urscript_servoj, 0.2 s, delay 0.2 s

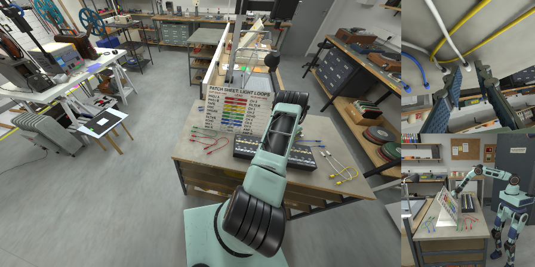R joints 38 72 -14 70 -102 15 -46, 500 -639 885, 20 -74 -64, 97 26 0, 27. Torso joints 453. Base. Camera -3 123 1586, 64 -10 -76, -16 -99 0
servoj([0.6602, 1.2507, -0.2473, 1.2248, -1.7779, 0.2619, -0.7947])
rq_move(206)
set_torso([0.453])
set_base([0.000, 0.000, 0.0000])

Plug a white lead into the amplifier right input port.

servoj([0.6603, 1.2542, -0.2467, 1.2221, -1.7850, 0.2627, -0.7873])
rq_move(255)
